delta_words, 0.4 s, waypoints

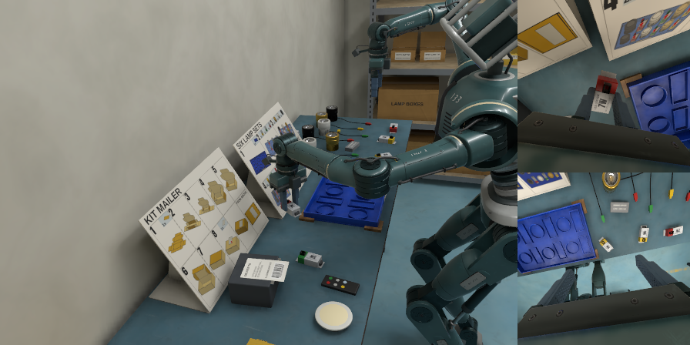R 400 504 1540, 0 100 0, 37 0 93, 110. L 29 719 1121, -1 100 0, 84 1 55, 32. Base. Camera 1605, -5 47 88, 100 10 0

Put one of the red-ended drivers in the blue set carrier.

L right 37 up 1 away 12 cw 26 close 6 B500500500
